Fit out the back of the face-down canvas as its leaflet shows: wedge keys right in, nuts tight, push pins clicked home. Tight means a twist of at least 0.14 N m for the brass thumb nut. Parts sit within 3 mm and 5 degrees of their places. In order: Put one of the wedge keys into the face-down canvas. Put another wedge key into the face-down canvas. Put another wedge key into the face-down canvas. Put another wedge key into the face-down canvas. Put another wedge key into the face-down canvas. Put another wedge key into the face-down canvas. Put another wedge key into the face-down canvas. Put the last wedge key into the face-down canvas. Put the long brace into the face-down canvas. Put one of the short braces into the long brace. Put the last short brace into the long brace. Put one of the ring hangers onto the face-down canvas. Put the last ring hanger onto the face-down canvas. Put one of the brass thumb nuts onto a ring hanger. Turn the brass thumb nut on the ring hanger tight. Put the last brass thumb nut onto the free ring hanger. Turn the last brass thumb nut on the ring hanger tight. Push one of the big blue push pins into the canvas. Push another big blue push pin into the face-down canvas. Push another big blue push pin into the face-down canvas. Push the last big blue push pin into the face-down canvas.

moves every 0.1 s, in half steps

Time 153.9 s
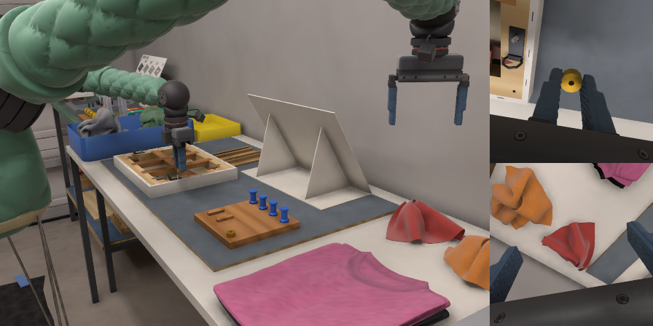C518 R585556477500600500402500518110e507476378 L448609582501600500551499414021e345547664

L434500617501418502500
L433500615500420500500
L434502613500422500500
L436502612500422500500e411492500
L438502611501420502500e416490498
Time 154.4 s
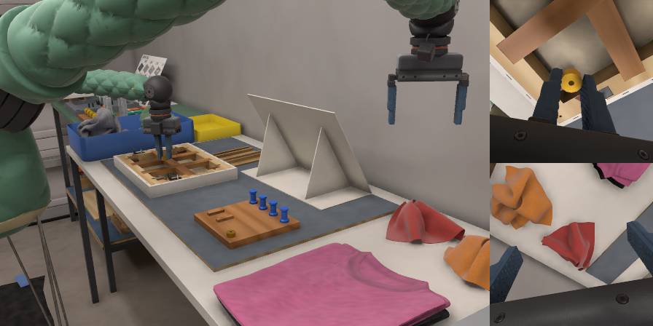C518 R585556477501600500402501518110e507476378 L429609616500600499598499479021e312545666

L437500616501418502500e418488496
L435502615500420500500e423488492
L434502617502420499500e428488490
L434502617502418499500e436488489
L435504615500416500500e445492488
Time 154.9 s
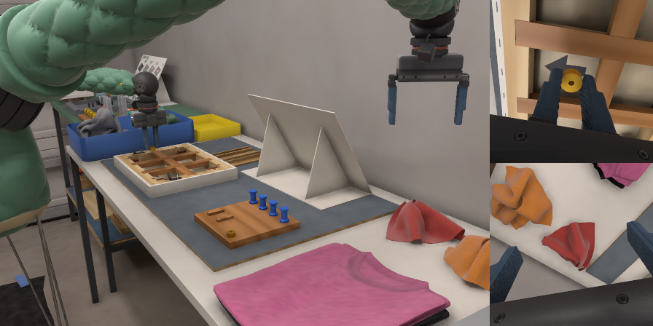C518 R585556477501600500402500518110e507476378 L412609646500600500585500552021e286540663

L436508612500414500500e451494488
L442516604501420502500e467498491
L447522595501430502500e478502493
L459528574500446500500e492506496
L468528552502462499500e497506499
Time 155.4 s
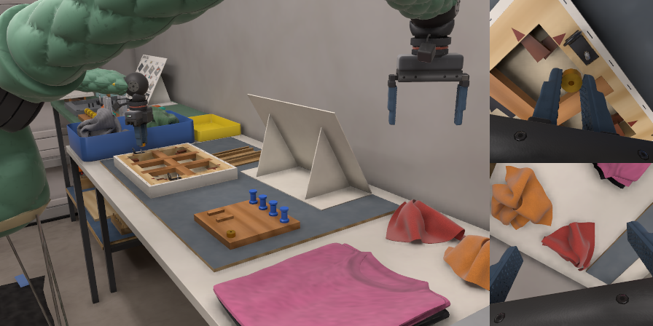C518 R585556477500600500402500519110e507476378 L398613672500600499534501594021e273539659

L480520528502478499500e510504503
hold
hold
hold
hold
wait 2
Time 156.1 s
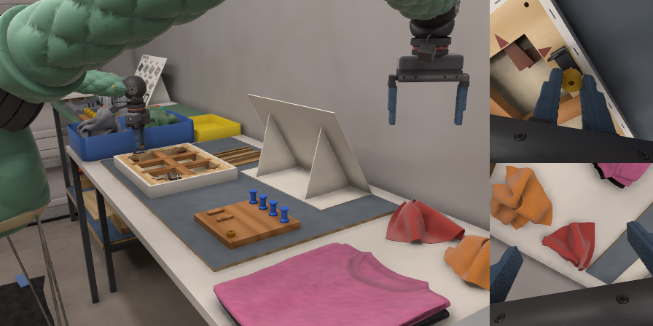C518 R585556477500600500402500518110e507476378 L396616676500600500525500597021e271538659

L496502499
hold
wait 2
L498504501
L498508501
L496508501
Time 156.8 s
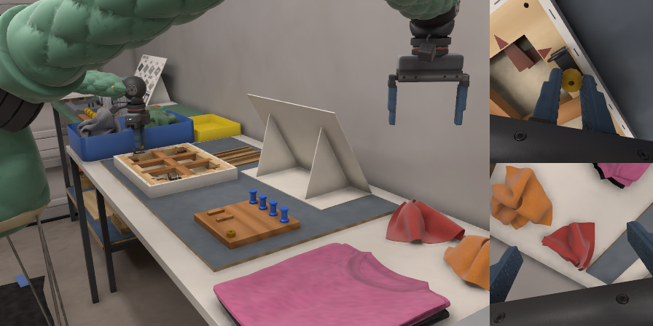C518 R585556477500600500402500518110e507476378 L396616676500600500525500597021e271539659

L496508501
L498508501
L498508501
hold
hold
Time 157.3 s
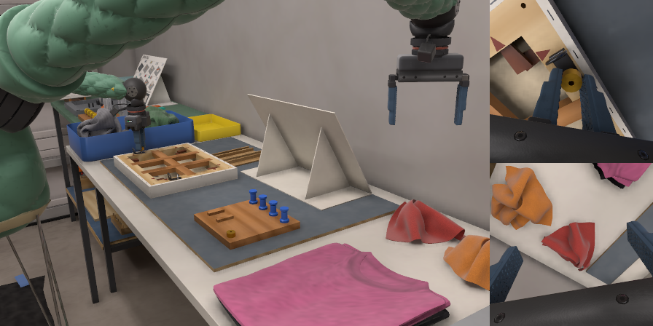C518 R585556477500600500402500518110e507476378 L396618676500600500525500597021e271539659

hold
L497508499
L497516499500506500500
L498514501500544500500
L496506501500584500500
L496502501500606500500
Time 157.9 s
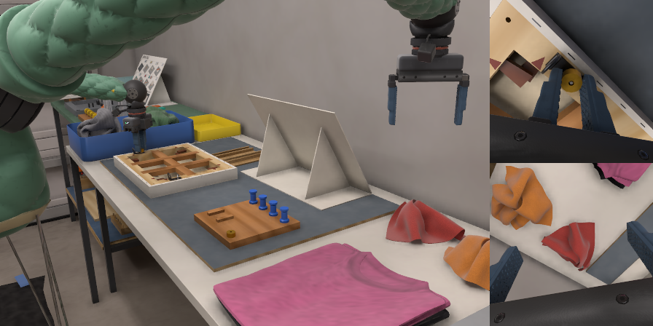C518 R585556477500600500402500518110e507476378 L396620676500600500554500584021e272540659

L496504501500608500500
L498504501500612500500e520498508
L498504501500608500500
L498504501500608500500
L498504501500610500500
